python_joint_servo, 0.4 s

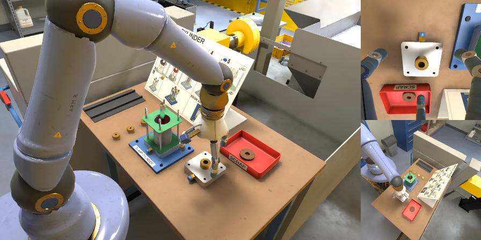R joints 15 18 0 114 0 48 -70, 449 -107 83, 0 0 -100, 58 82 0, 128, tips 0 -72 147, 62 36 146, -62 36 147. Torso joints 503. Base. Camera 1 -407 646, 57 52 -64, 69 -72 3
arm.servo_j([0.265, 0.312, -0.005, 1.988, 0.006, 0.842, -1.227])
arm.gripper.move(0.128)
arm.move_thumb(0.000, -0.072, 0.147)
arm.move_index(0.062, 0.036, 0.146)
arm.move_middle(-0.062, 0.036, 0.147)
torso.move(0.503)
base.move(0.000, 0.000, 0.000)

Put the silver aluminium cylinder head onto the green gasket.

arm.servo_j([0.267, 0.357, -0.004, 2.024, 0.006, 0.758, -1.228])
arm.move_thumb(0.000, -0.072, 0.146)
arm.move_index(0.062, 0.037, 0.147)
